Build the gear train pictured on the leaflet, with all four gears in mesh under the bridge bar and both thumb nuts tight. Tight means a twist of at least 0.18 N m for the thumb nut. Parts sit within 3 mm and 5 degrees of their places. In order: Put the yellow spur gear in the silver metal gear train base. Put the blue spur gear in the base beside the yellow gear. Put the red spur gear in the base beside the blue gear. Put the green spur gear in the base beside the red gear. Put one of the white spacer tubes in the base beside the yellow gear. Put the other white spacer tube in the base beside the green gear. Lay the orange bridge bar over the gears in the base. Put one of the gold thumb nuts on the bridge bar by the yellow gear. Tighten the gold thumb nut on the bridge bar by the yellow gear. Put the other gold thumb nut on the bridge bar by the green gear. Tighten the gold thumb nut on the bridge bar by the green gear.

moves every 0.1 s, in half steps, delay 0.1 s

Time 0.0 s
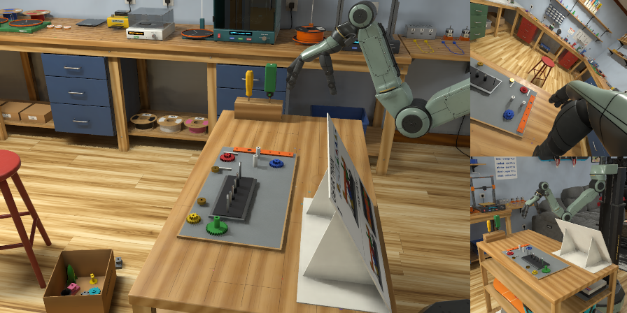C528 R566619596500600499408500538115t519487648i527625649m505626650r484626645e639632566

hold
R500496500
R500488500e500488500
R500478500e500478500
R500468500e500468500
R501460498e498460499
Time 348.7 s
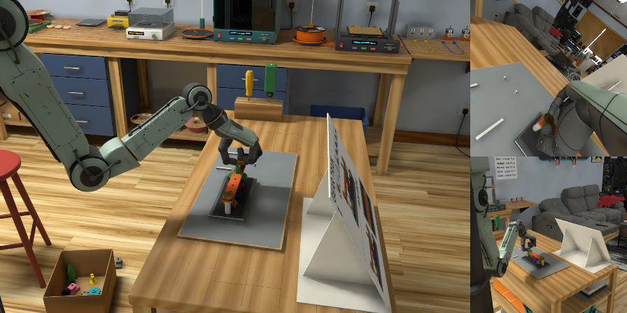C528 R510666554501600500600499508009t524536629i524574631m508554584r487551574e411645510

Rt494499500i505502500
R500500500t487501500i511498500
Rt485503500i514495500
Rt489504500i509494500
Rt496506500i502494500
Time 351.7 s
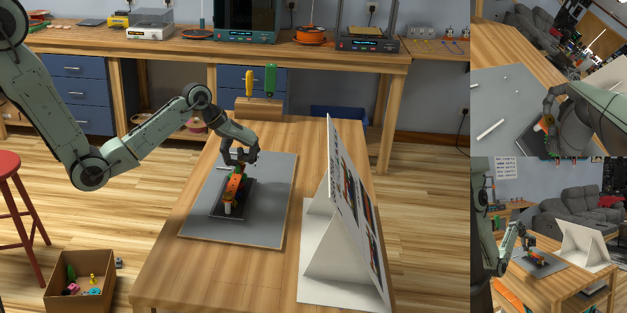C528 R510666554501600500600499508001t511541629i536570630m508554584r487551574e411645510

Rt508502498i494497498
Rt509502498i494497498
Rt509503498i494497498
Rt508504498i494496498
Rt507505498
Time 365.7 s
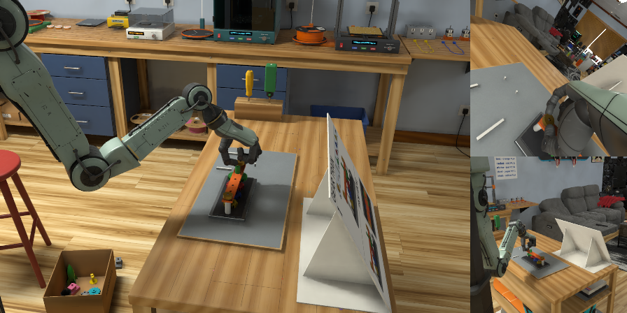C528 R510666554501600500600499508006t517538629i530573631m508554584r487551574e411645510

Rt507505497
Rt504499499i498500499
Rt502498499i498503499
Rt501497500i499504500
Rt497498500i502503500
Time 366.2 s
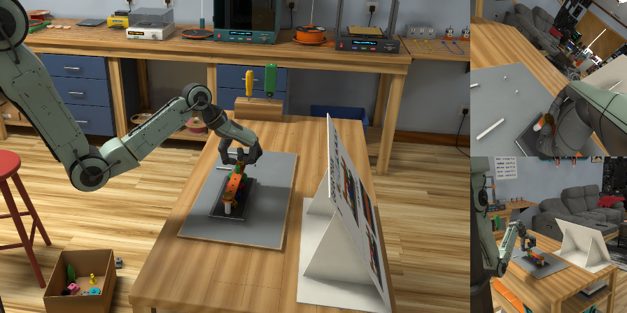C528 R510666554501600500600499508010t525535629i524576630m508554584r487551574e411645510

Rt491500500i508501500
Rt486502500i513497500
Rt486504500i512495500
Rt492505500i506494500
Rt499506500i500493499
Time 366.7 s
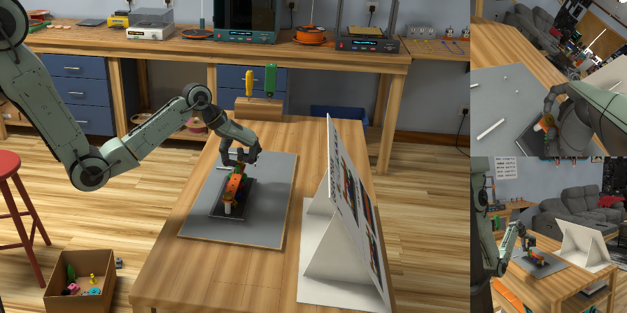C528 R510666554501600500600499508009t509536629i538575630m508554584r487551574e411645510

Rt504507499i496492498
Rt506507499i496493498
R500500500t505504499i496495498
Rt506503499i496497498
Rt507502498i495497497
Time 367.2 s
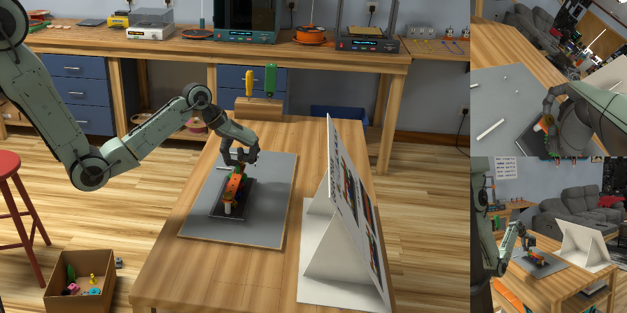C528 R510666554501600500600499508001t511541629i536570630m508554584r487551574e411645510

Rt508502498i494497497
Rt509502498i494497498
Rt509503498i494497498
Rt509504498i495496498
Rt507505498i496495498
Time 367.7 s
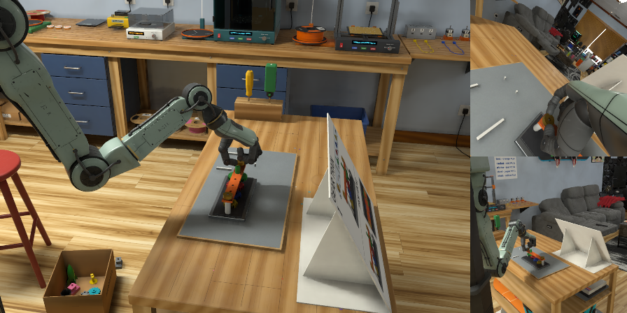C528 R510666554501600500600499508008t519537629i527574631m508554584r487551574e411645510

Rt505505498
Rt503499499i499502499
Rt502498499i499505499
Rt500498499i500504499
Rt494499500i505502500
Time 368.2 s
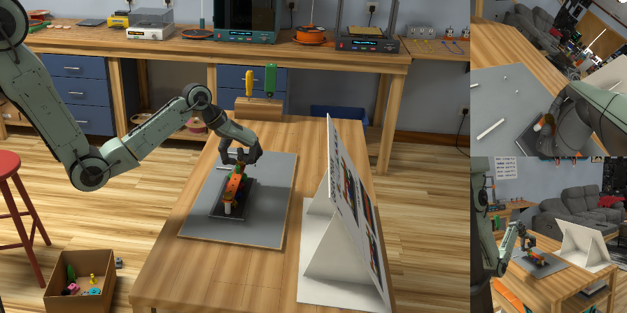C528 R510666554501600500600499508012t525534629i523578630m508554584r487551574e411645510

Rt488501500i512498500
Rt485503500i514495500
Rt489504500i509494500
Rt496505500i502494500
Rt503507499i497493499
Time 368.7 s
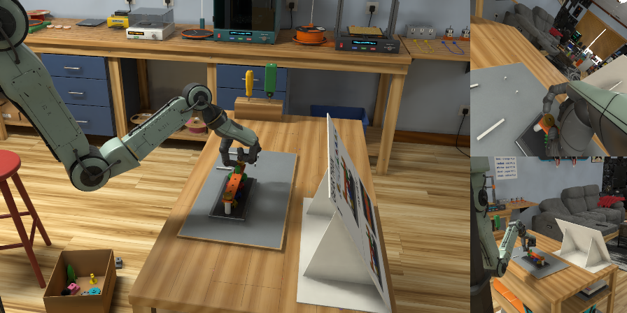C528 R510666554501600500600499508007t508537629i538573630m508554584r487551574e411645510

Rt505508499i495492498
Rt505505499i496495498
Rt505503499
Rt506503499i496497498
Rt508502498i495497497
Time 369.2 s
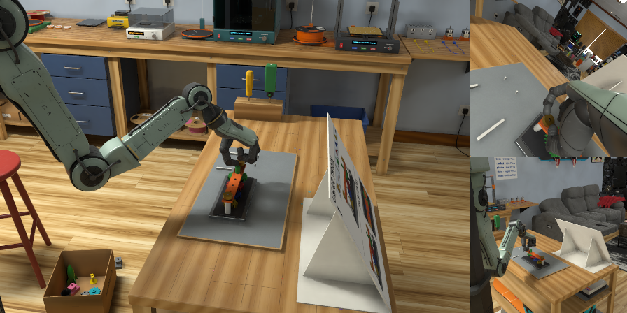C528 R510666554501600500600499508002t511540629i535570630m508554584r487551574e411645510

Rt509502498i494497497
Rt509503498i493497498
Rt509504498i494496498
Rt508504498i495495498
Rt507505497
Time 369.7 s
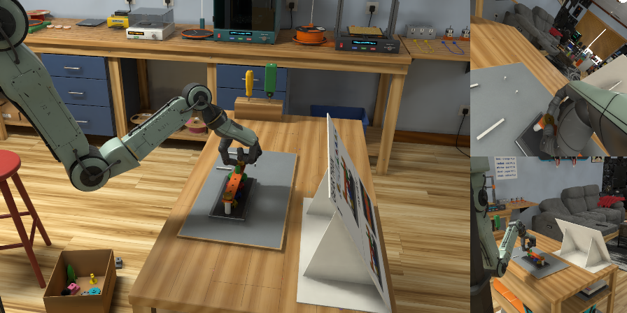C528 R510666554501600500600499508008t520537629i526575631m508554584r487551574e411645510

Rt504499499i499501499
Rt503498499i500504499
Rt501498499i500504499
Rt496499500i503502500
Rt490500500i509499500
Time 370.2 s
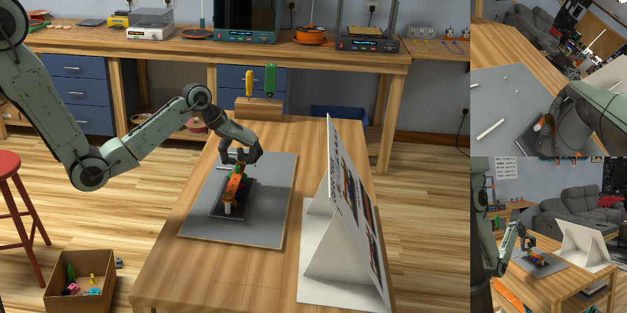C528 R510666554501600500600499508013t525534628i524578630m508554584r487551574e411645510

Rt485502500i513496500
Rt486504500i511495500
Rt493505500i505494500
Rt501507499i499493499
Rt505508499i496492498
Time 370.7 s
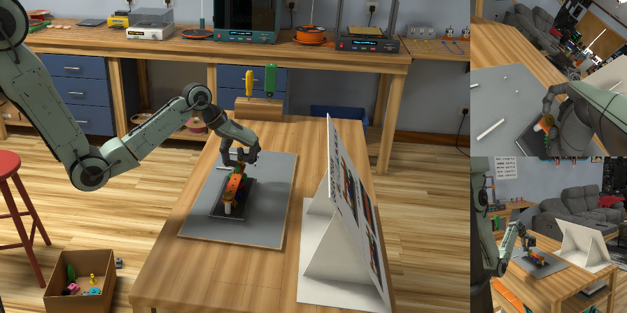C528 R510666554501600500600499508007t508537629i538573630m508554584r487551574e411645510

Rt506505499i496494498
Ri496496498
Rt506503499i496497498
Rt507503499i495497498
Rt508502498i494497497
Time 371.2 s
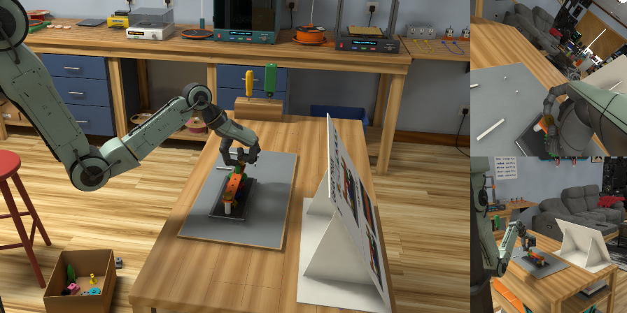C528 R510666554501600500600499508003t512540629i535571630m508554584r487551574e411645510

Rt509503498i494497498
Rt509503498i493496498
Rt509504498
Rt508505497i497495497
Rt504499499i498500499
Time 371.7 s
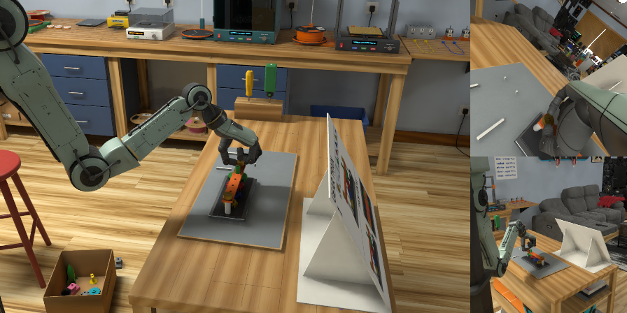C528 R510666554501600500600499508009t521536629i525575631m508554584r487551574e411645510

Rt503499499i499502499
Rt502498499i499504499
Rt499498499i501503499
Rt493499500i507501500
Rt487501500i512497500
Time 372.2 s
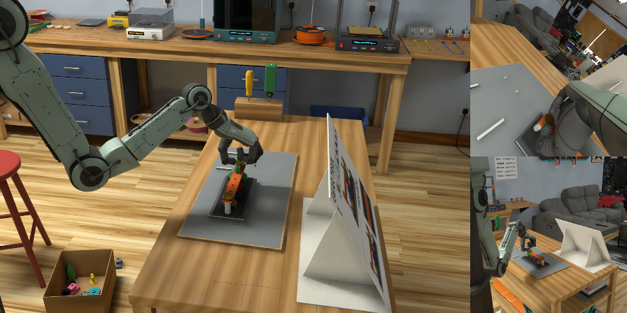C528 R510666554501600500600499508014t524533628i524579630m508554584r487551574e411645510

Rt485504500i513494500
Rt490505500i507494500
Rt498506500i501494500
Rt504507499i497493498
Rt506507499i496493498
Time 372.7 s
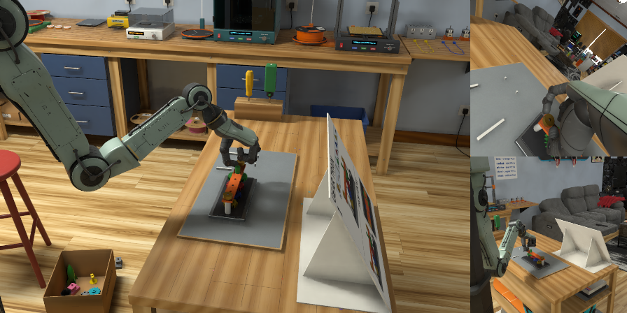C528 R510666554501600500600499508004t509539628i537571630m508554584r487551574e411645510

Rt505505499i496495498
Rt506504499i496496498
Rt506503499i495496498
Rt507502498i494497497
Rt509502498i494497498
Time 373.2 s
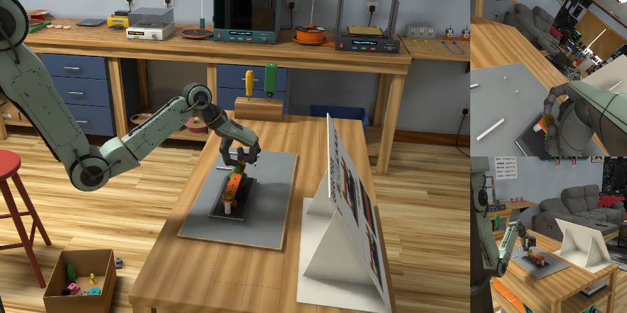C528 R510666554501600500600499508003t512540629i535571631m508554584r487551574e411645510

Rt510503497i494497497
Rt509504498i494496498
Rt509505498
hold
Rt503499499i499501499
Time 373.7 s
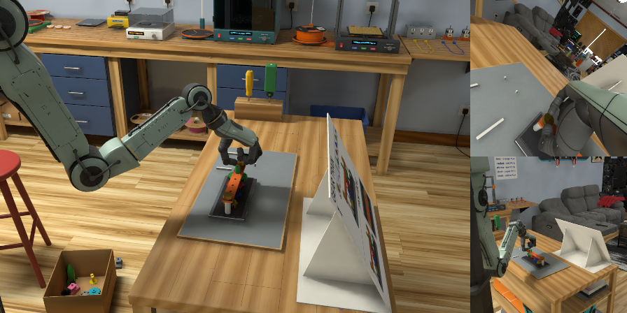C528 R510666554501600500600499508009t523536629i524575631m508554584r487551574e411645510

Rt502498499i499504499
Rt501498499
Rt496499500i504502500
Rt489501500i510498500
Rt485503500i514495500
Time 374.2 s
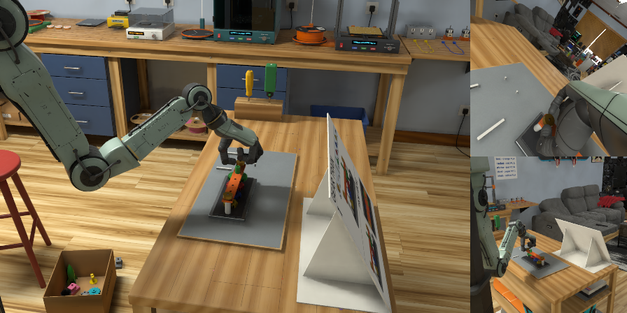C528 R510666554501600500600499508013t523533629i524579630m508554584r487551574e411645510

Rt488504500i510494500
Rt495505500i504494500
Rt502507499i498493499
Rt505508499i496493498
Rt506505499i496494498
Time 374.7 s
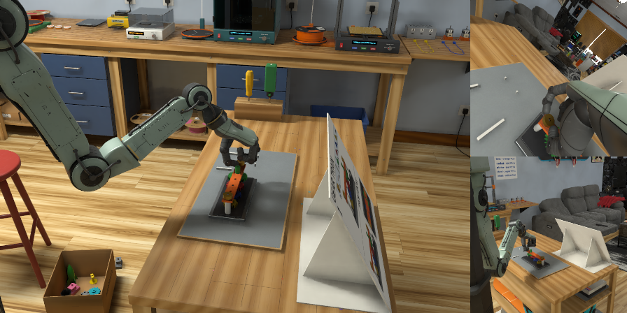C528 R510666554501600500600499508003t509540629i537570630m508554584r487551574e411645510

Ri496495498
Rt506503498i495496497
Rt507503498i494496497
Rt509503498i494497497
Rt509503498i493496497
Rt510504497i494496497
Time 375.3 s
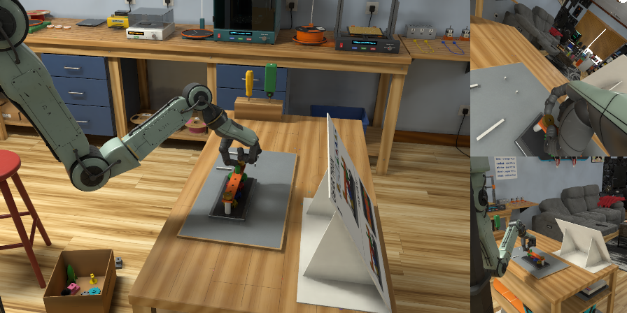C528 R511666554501600500600499508006t514538629i532573631m508554584r487551574e411645510

Rt508505497i495495497
Rt507505498
Rt503499500i499500500
Rt502498500i499503500
Rt501497500i499504500
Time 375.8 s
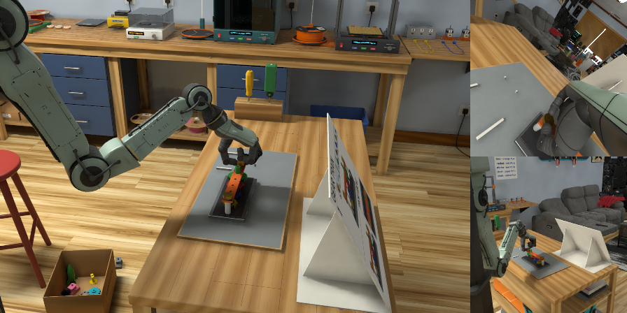C528 R510667554501600500600499508009t524536629i524575630m508554584r487551574e411645510

Rt498498499i502503499
Rt491500499i508500499
Rt486502500i513497500
Rt486504500i512495500
Rt492505500i506494500
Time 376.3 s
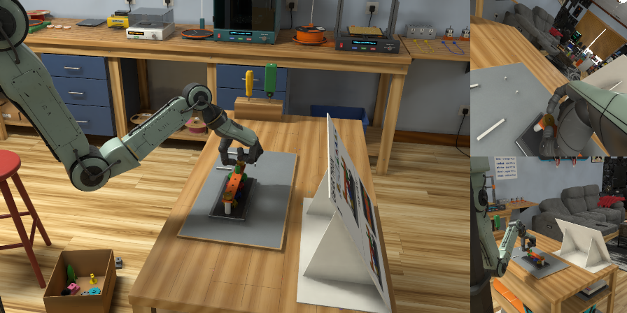C528 R510666554501600500600499508012t516534628i532578630m508554584r487551574e411645510

Rt499506499i500493499
Rt504508499i496492498
Rt505507499i496493498
Rt505504499i496495498
Rt506503499i496496498
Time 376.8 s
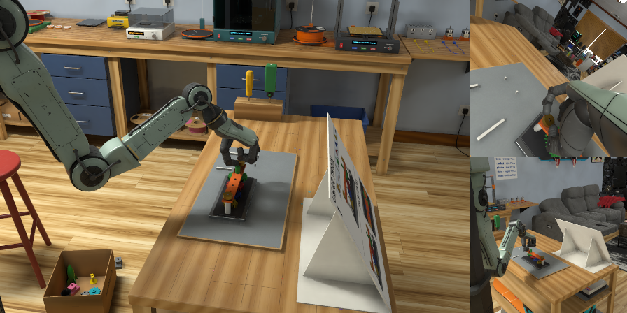C528 R510666554501600500600499508001t510541629i537570630m508554584r487551574e411645510

Rt507502499i495497498
Rt508502499i494497498
Rt509503498i494497498
Rt509504497i494497497
Rt508504497i494496497
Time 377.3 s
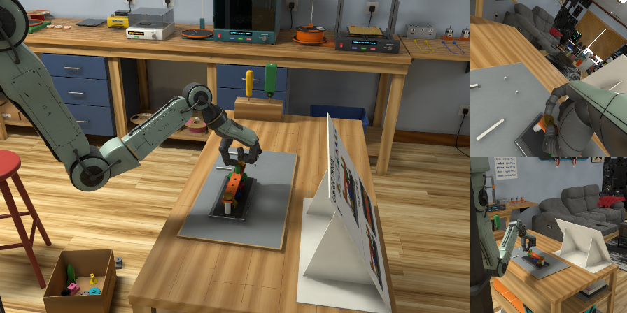C528 R511666554501600500600499508006t515538629i532572631m508554584r487551574e411645510

Rt507505498
Rt505505498
Rt502498500i499502500
Rt502497499i499505500
R499500502t500497500i500504500
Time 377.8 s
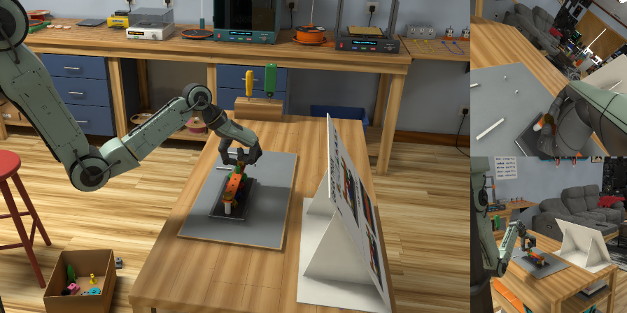C528 R510667554501600500600499508009t524536629i524575630m508554584r487551574e411645510

Rt494499500i505502500
Rt488501500i512498500
Rt485503500i514495500
Rt490505500i509494500
Rt496506500i502494499
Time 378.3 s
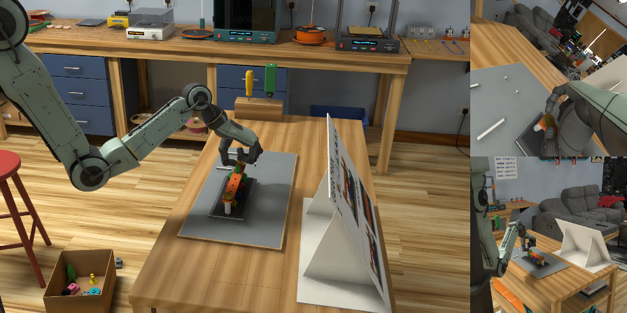C528 R510667554501600500600499508012t515534629i533578630m508554584r487551574e411645510

Rt503507499i497493498
Rt505508499i495492498
Rt505505499i496495498
Rt505503499
Rt506502498i496497498
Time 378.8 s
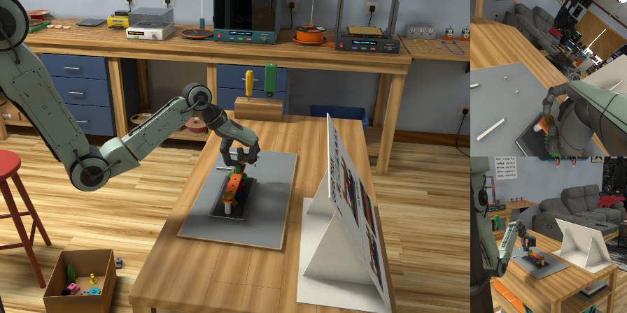C528 R510666554501600500600499508001t510541629i536570630m508554584r487551574e411645510

Rt507502498i494497498
Rt508502498i493497498
Rt509503498i494497497
Rt509504498i495496498
Rt508504498i496495498
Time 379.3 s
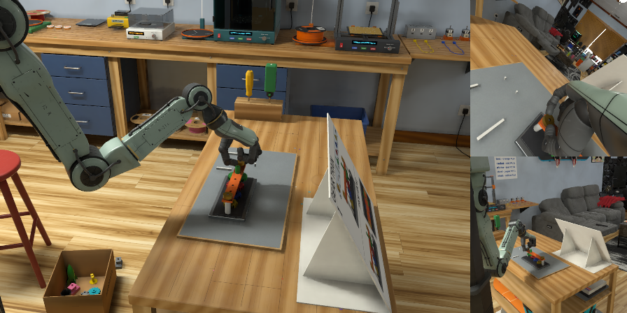C528 R510667554501600500600499508007t517538629i529574631m508554584r487551574e411645510

hold
Rt503499499i498501499
Rt502498499i499504499
Rt502497499i500504499
Rt497498500i503503500
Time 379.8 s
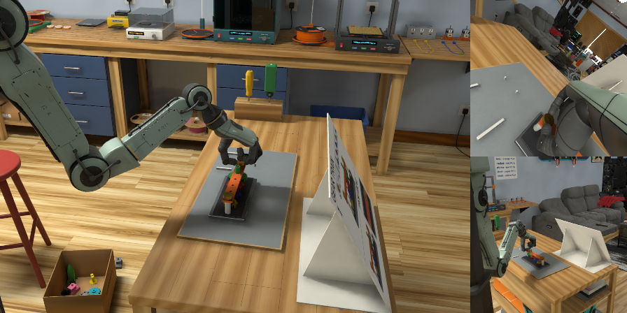C528 R510667554501600500600499508011t524535629i523576630m508554584r487551574e411645510

Rt490500500i509500500
Rt485502500i513496500
Rt486504500i511494500
Rt493505500i505494500
Rt501507500i499493499
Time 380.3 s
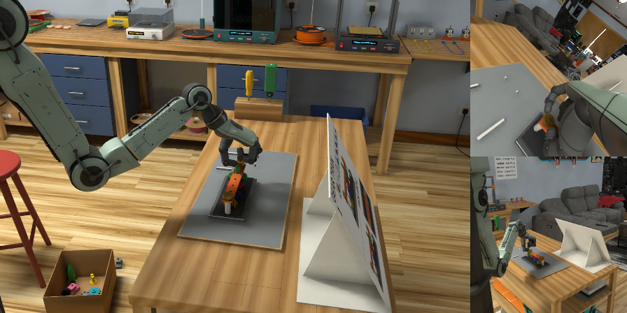C528 R510667554501600500600499508010t510535628i537575630m508554584r487551574e411645510

Rt505508499i496492498
Rt506506499i496494498
hold
Rt506503499i496497498
Rt507502498i495497498
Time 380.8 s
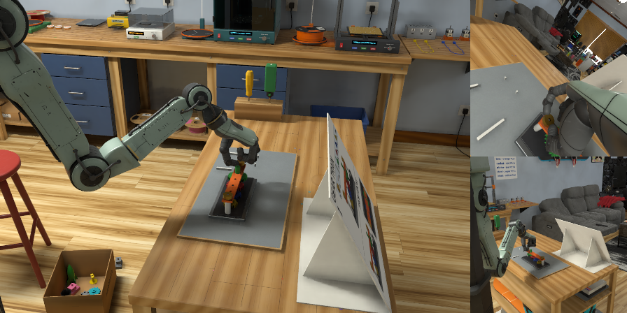C528 R510666554501600500600499508001t511541629i536570630m508554584r487551574e411645510

Rt508502498i494497498
Rt509502498i494497498
Rt509503498i494497497
Rt508504498i494496498
Rt507505498
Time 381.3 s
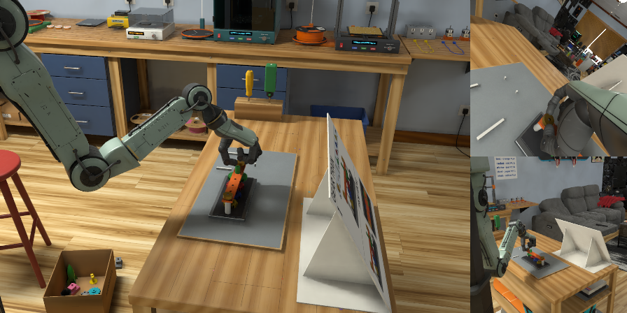C528 R510667554501600500600499508008t520537629i527574631m508554584r487551574e411645510

Rt504499500i498500500
Rt503498499i499502499
Rt502497499i499504499
Rt499498499i501503499
Rt493500500i507501500
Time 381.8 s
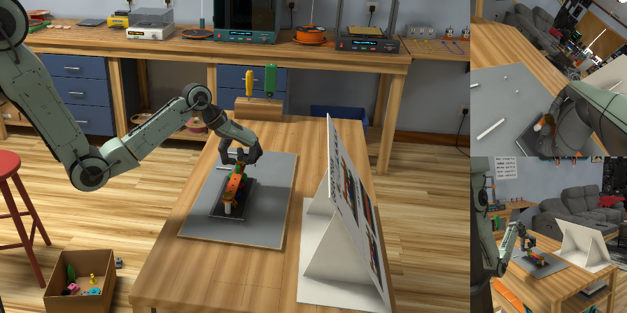C528 R510667554501600500600499508012t525534629i523577630m508554584r487551574e411645510

Rt486502500i512497500
Rt485504500i513495500
Rt490504500i507494500
Rt498506500i501494500
Rt504507499i497493498
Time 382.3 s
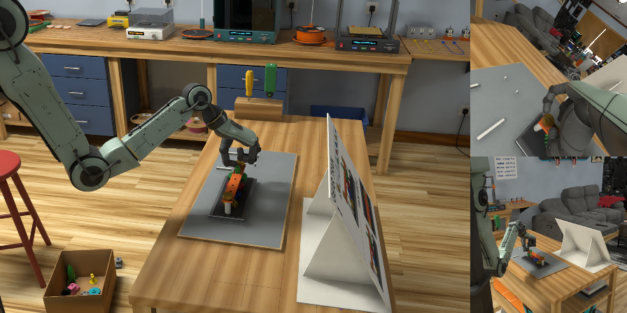C528 R510667554501600500600499508007t508537629i538573630m508554584r487551574e411645510

Rt506508499i496493498
Rt505504499
R500500500t505503499
Ri496496498
Rt506503499i495497498
Ri495497497
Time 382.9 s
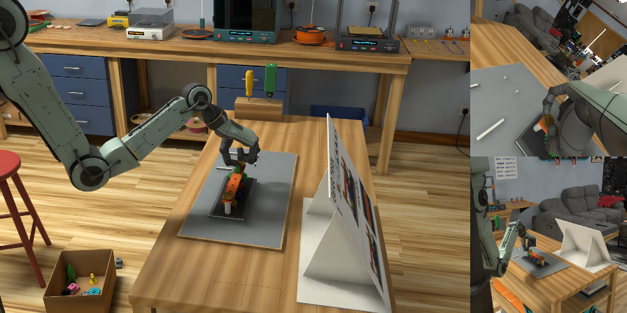C528 R510667554501600500600499508002t511541629i536570630m508554584r487551574e411645510

Rt507503498i495497497
Rt507503498
Ri496496498
Rt505504498
Rt501498500i499502500
